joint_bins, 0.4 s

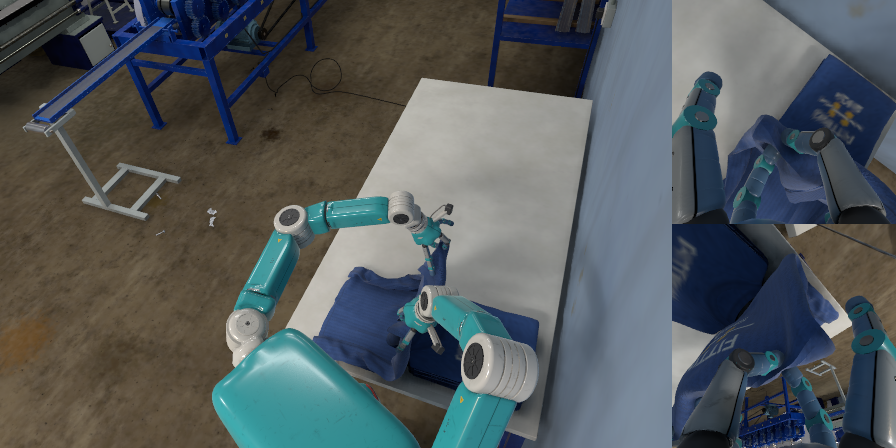R joints 144 30 -123 106 -14 30 117, 368 50 300, 3 41 -91, -37 85 37, 1, tips 0 -9 121, 75 0 122, 0 6 119, -75 0 122. L joints 86 50 -64 82 -92 67 -23, 616 142 302, 42 -35 -84, 17 -88 45, 2, tips 0 5 121, 76 0 122, 0 -10 120, -85 0 118. Torso joints 465. Base. Camera -146 -389 1425, 41 54 -74, 72 -69 -11

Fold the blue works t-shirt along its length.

122 120 137 115 127 135 121 0 128 128 128 128 128 128 128 128 128 128 128 128 122 147 130 145 126 128 139 0 128 128 128 128 128 128 128 128 128 128 128 128 128 127 130 117
